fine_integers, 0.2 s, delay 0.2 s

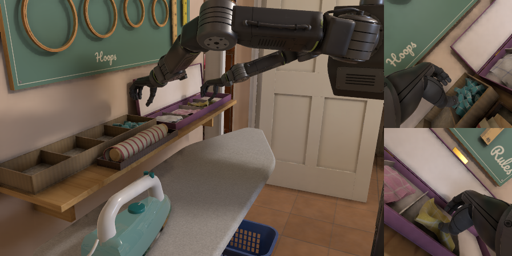R 711 -305 1027, 41 3 -91, 91 6 41, 29, tips 13 19 104, 17 60 106, 3 60 105, -11 60 102, -23 62 92. L 719 167 1105, 37 -6 -93, -91 17 -37, 34, tips 12 -16 104, 17 -62 105, 3 -63 105, -11 -63 102, -23 -65 92. Base. Camera -1 1079 1366, 47 -83 -30, -87 -50 0
71131,-30501,102750,19248,20678,4435,2883,1254,1886,10447,1732,6021,10568,345,6038,10526,-1063,6030,10197,-2343,6244,9210,71863,16679,110535,-18344,21996,-4224,3406,1238,-1598,10417,1748,-6221,10498,348,-6307,10529,-1054,-6328,10226,-2298,-6506,9184,0,0,0

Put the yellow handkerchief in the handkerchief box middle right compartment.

70795,-30551,104177,19258,20695,4421,3031,1265,1798,10450,1728,6097,10574,348,6109,10539,-1061,6087,10186,-2339,6326,9206,71855,16691,110537,-18346,21997,-4221,3422,1250,-1569,10408,1750,-6213,10499,347,-6282,10496,-1058,-6375,10224,-2302,-6488,9185,-16,15,3
